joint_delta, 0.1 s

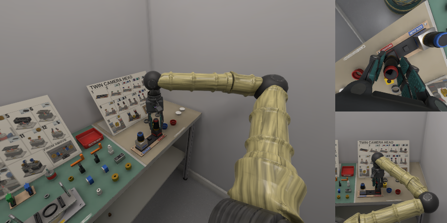R joints 139 71 53 123 -72 -91 -96, 569 -378 89, -1 0 -100, 61 79 -1, 39. Torso joints 421. Base. Head -41 31. Camera 118 -60 491, 64 -57 -51, -66 -75 0

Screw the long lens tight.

R478505524499497492252500 T501 B500500500 E500500
